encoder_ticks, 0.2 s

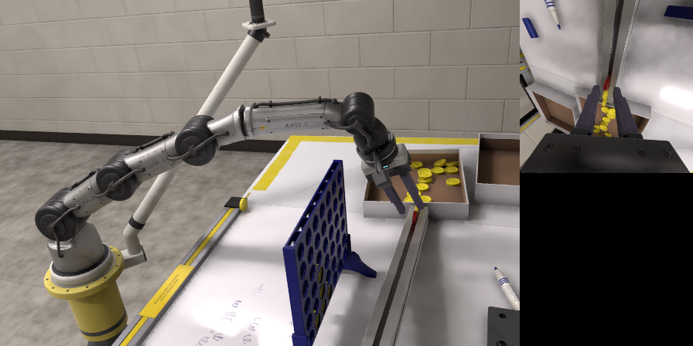R joints -57 61 -1 28 13 70 -87, 349 625 86, 2 42 -91, -62 -70 -34, 25. Camera 1045 93 626, -84 29 -45, 39 91 -14
1403,2742,2042,2372,2200,2840,1060,25

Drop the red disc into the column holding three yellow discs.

1400,2762,2040,2358,2199,2835,1063,22
